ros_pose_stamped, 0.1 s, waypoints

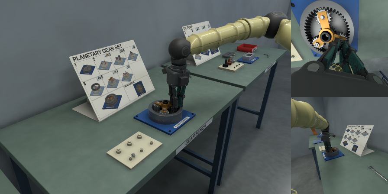R 696 -142 79, -1 0 -100, -49 -87 1, 12. Base. Camera 292 634 530, 53 -72 -44, -81 -59 0
pose: {position: {x: 0.6956, y: -0.1417, z: 0.0794}, orientation: {x: 0.968, y: -0.253, z: -0.003, w: 0.002}}
gripper: {position: 0.0119}
base: {forward: 0.0000, left: 0.0000, turn_left: 0.000}

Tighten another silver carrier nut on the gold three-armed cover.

pose: {position: {x: 0.6960, y: -0.1430, z: 0.0794}, orientation: {x: 0.969, y: -0.247, z: 0.000, w: 0.005}}
gripper: {position: 0.0261}
base: {forward: -0.0004, left: 0.0000, turn_left: 0.000}
